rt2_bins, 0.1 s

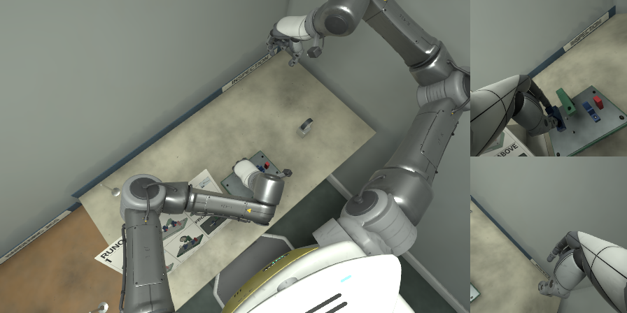R 547 -404 472, 0 0 -100, 96 29 0, 29, tips 13 19 133, 16 82 135, 7 47 80, -11 43 71. L 395 -176 144, 0 0 -100, -100 -6 0, 9, tips 15 -32 134, 18 -65 135, 7 -49 67, -11 -46 60. Base. Camera 197 -1 1118, 28 -18 -94, -59 -81 -2

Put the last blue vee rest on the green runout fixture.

0 128 128 128 128 128 128 184 128 128 128 128 128 128 128 128 128 128 128 128 128 128 118 128 128 128 255 128 128 128 128 128 128 128 128 128 128 128 128 128 128 128
